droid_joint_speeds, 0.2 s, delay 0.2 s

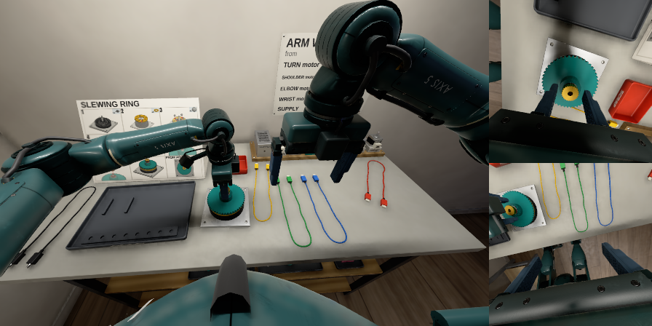R joints 95 39 -66 123 -71 110 -92, 327 -133 255, 0 0 -100, 0 -100 0, 110. L joints 81 21 -83 97 -98 95 -11, 440 36 96, 1 1 -100, 100 6 1, 45. Torso joints 408. Base. Camera 113 -5 484, 75 -4 -66, -6 -100 0

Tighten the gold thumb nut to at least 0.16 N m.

[0.00, 0.00, 0.00, 0.00, 0.00, 0.00, 0.00, 0.00, -0.04, -0.01, 0.05, -0.02, -0.03, 0.05, 1.14, 0.59, 0.000, 0.000, 0.000, 0.00]
